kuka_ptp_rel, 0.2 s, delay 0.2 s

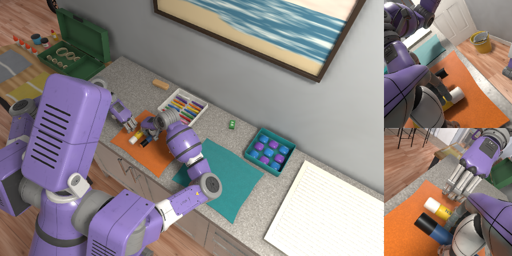R joints 83 27 -56 101 76 -76 -18, 477 16 51, 0 0 -100, 18 98 0, 23, tips 15 28 124, 20 66 125, 4 65 125, -12 64 122. L joints 95 52 -69 99 111 -76 -60, 459 142 64, 0 -2 -100, 19 98 -2, 38, tips 15 -20 124, 21 -73 125, 4 -73 126, -12 -73 122. Torso joints 437. Base. Camera -25 -421 1013, 53 25 -81, 43 -90 1

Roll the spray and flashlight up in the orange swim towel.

R: PTP_REL {A1 -0.75, A2 -0.18, A3 -0.42, A4 -0.41, A5 -0.68, A6 0.75, A7 -0.44}
R: GRIP(8.0)
L: PTP_REL {A1 -0.28, A2 0.37, A3 0.04, A4 0.10, A5 0.08, A6 0.09, A7 -0.38}
L: GRIP(37.8)
